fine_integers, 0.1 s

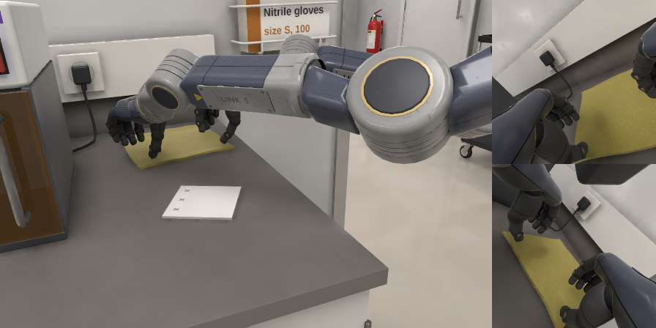R 732 -2 35, 37 -12 -92, 92 -6 38, 35, tips 15 22 124, 21 72 125, 4 72 125, -12 73 122, -27 74 109. L 816 115 38, 33 -23 -92, -86 32 -39, 35, tips 15 -21 124, 21 -72 125, 4 -72 125, -12 -73 122, -27 -74 109. Camera 333 671 277, 41 -83 -38, -91 -42 -4
73189,-197,3534,20483,18742,2801,3529,1511,2160,12419,2099,7183,12523,405,7196,12523,-1244,7270,12173,-2749,7432,10924,81606,11520,3760,-16470,24371,-5807,3527,1523,-2133,12419,2098,-7158,12548,413,-7162,12530,-1242,-7268,12166,-2750,-7435,10924

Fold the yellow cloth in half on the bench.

73193,-265,2954,20387,18802,2921,3523,1527,2130,12420,2096,7188,12521,407,7132,12538,-1247,7264,12177,-2742,7469,10964,81573,11490,3233,-16556,24308,-5799,3532,1537,-2121,12419,2093,-7141,12548,414,-7177,12535,-1245,-7263,12169,-2741,-7470,10963
